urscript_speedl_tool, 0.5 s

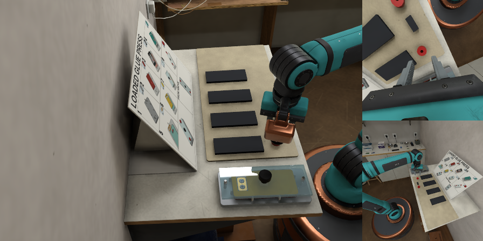R 229 762 666, -1 100 0, 95 0 -31, 43. Camera 832, -4 73 69, 100 5 0

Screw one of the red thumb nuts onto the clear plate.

speedl(in_tool([0.008, 0.000, 0.023, 0.00, 0.01, -0.06]), a=5)
rq_move(155)
